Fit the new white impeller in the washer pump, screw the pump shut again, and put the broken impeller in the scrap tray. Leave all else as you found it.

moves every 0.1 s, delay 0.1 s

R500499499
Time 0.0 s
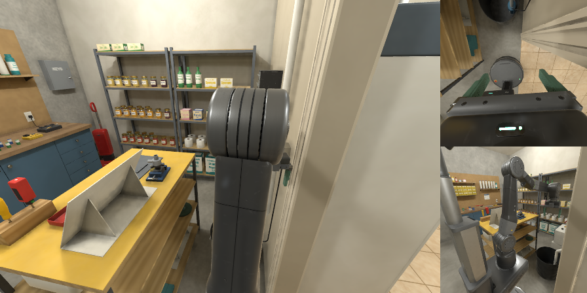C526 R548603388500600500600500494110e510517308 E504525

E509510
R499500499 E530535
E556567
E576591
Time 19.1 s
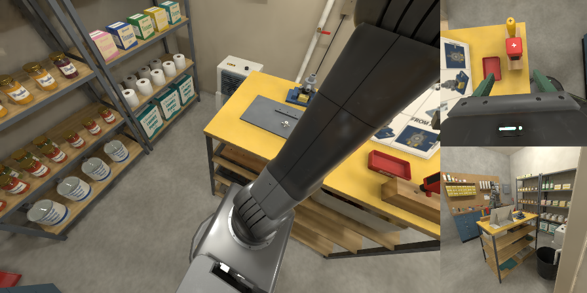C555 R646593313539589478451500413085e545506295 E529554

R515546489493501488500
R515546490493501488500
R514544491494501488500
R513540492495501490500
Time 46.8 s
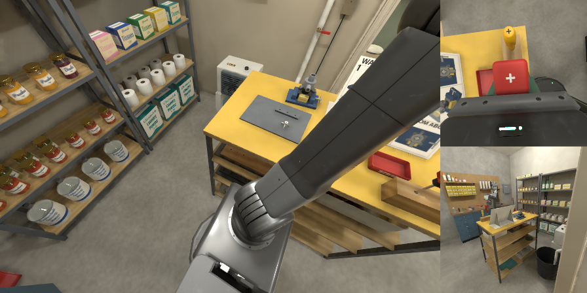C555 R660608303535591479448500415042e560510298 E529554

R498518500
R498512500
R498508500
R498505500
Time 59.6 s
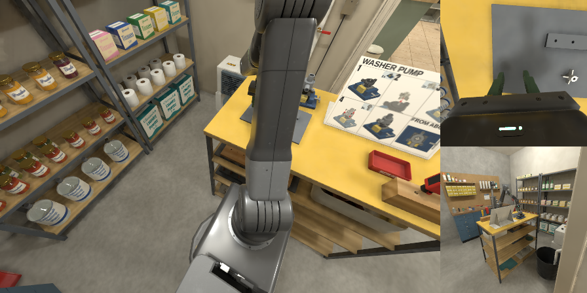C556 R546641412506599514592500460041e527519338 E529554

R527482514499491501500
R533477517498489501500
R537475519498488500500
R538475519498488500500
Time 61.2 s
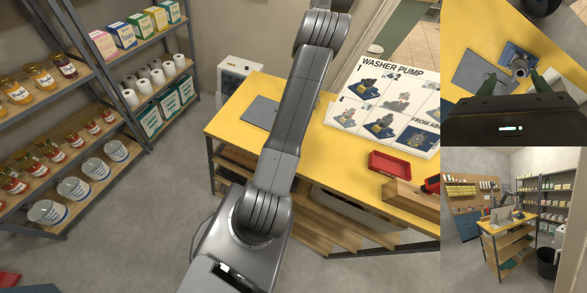C556 R606604445499600504598501518075e558546363 E529554

R505498503
R501499500
hold
hold
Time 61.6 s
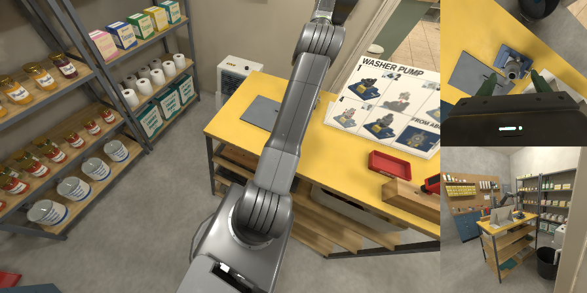C556 R610604447499600504598500518075e561552366 E529554

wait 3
R499499499
hold
R499499499500499500500
hold
hold
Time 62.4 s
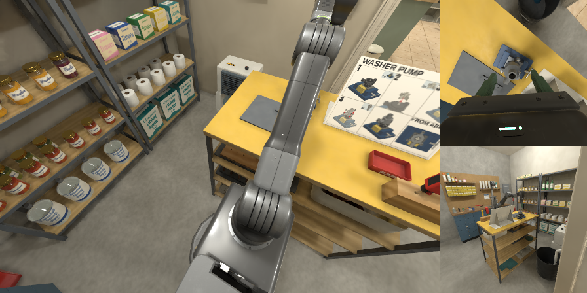C556 R610604447499600504598500518075e561552366 E529554

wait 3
R501500498500507500460
R502501497500514500460
R502502495499520500460
R503502495499526500500
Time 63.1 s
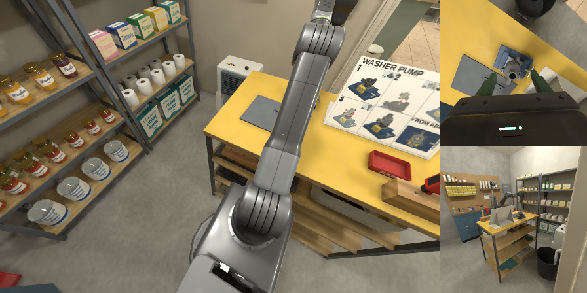C556 R610604447499600504600500508075e561551366 E529554

R503503495499528500474
R503503495500528500500
R503503495500528500500
R503502495499528500500
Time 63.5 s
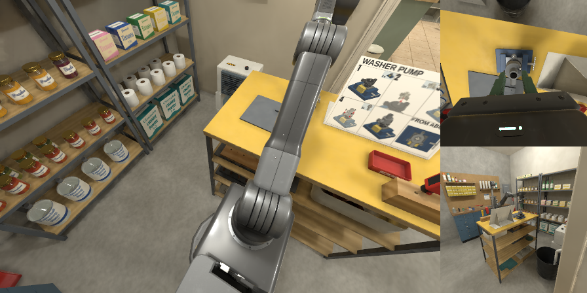C556 R612606445501600503594500467035e561550365 E529554

R503503495499528500500
R503503495500528500500
R503502494500528501500
R503502495500528501500
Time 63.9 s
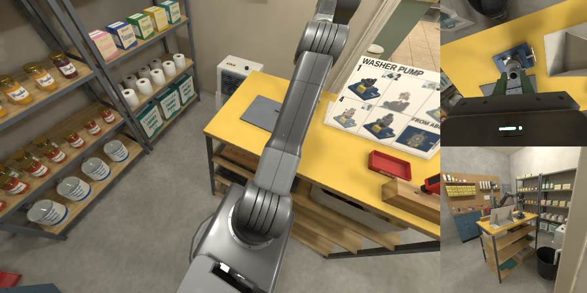C556 R613607444501600501572500430028e562550365 E529554

R503503495499528500500
R502503495499528500500
R502502496500526501500
R502501496501524501500
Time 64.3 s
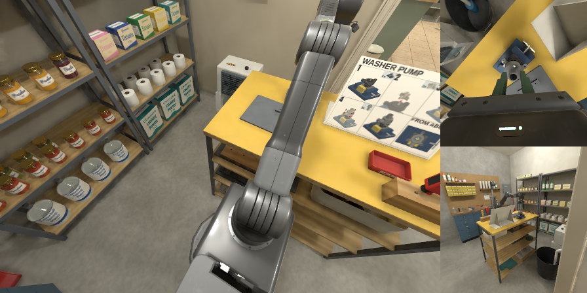C556 R615609442501600500536499407028e563550365 E529554

R502501496500518500500
R501500497500510500500
R500500499500505500500
hold
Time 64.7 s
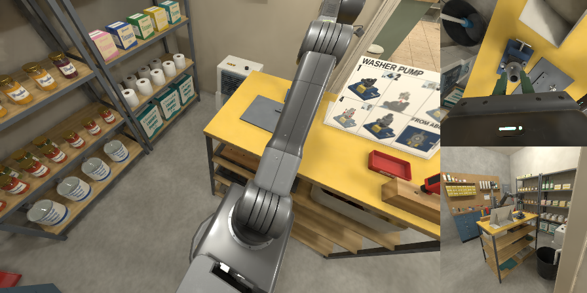C556 R616610441500600500509500400028e563550364 E529554

hold
hold
hold
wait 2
R500509498
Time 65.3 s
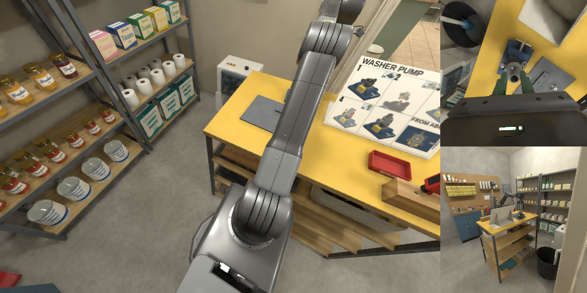C556 R616610441500600500508500400028e563550364 E529554

R500518498
R500523498
R499522499
R499516499
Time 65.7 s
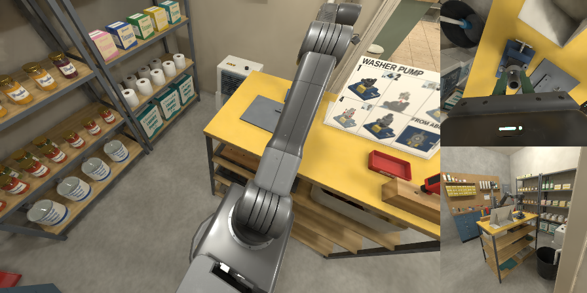C556 R616618441500600500508500400028e563550364 E529554

R499509499
R500505498
R500504499
R500502499
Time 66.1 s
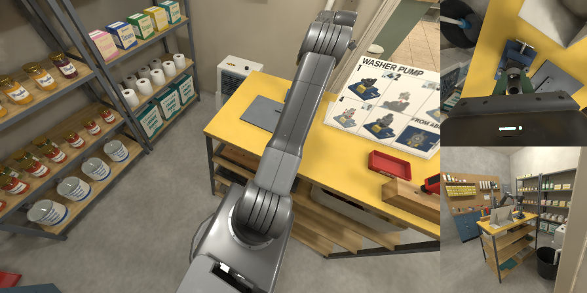C556 R616622441500600500508500400028e564551365 E529554

hold
hold
R499499499500500500497
hold
hold
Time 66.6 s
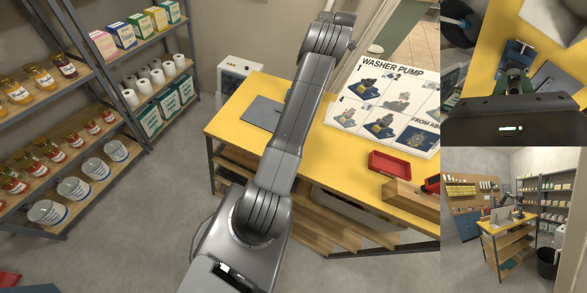C556 R616623441500600500508500400028e564551365 E529554

R500499499500500500497
hold
R500500499500500500497
hold
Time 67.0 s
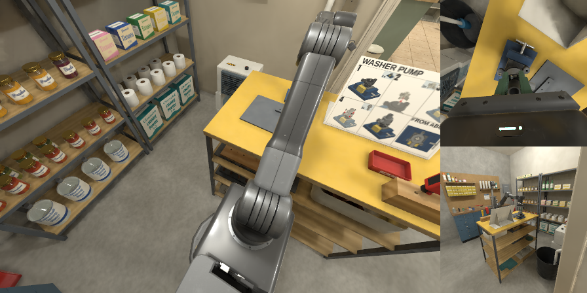C556 R616623441500600500508500400022e564551365 E529554

R499499499501500500497
hold
R500499498500500500497
R500499499
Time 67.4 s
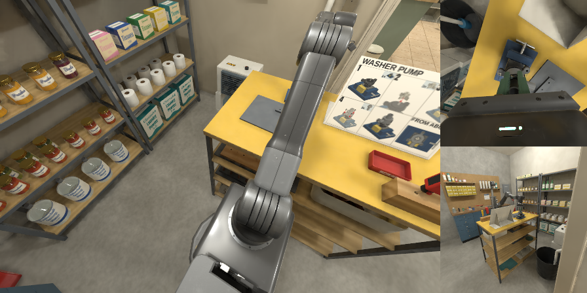C556 R616623441500600500508500400016e564551365 E529554

R500499499500500500497
hold
R499499499500500500497
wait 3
R500496499
R500491499
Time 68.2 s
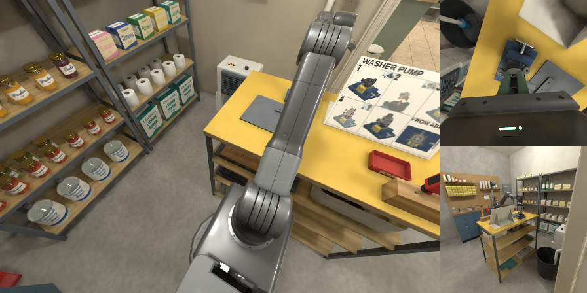C556 R616623441500600500508500400014e564551365 E529554

R500485499
R499480498
R499479498
R500482499
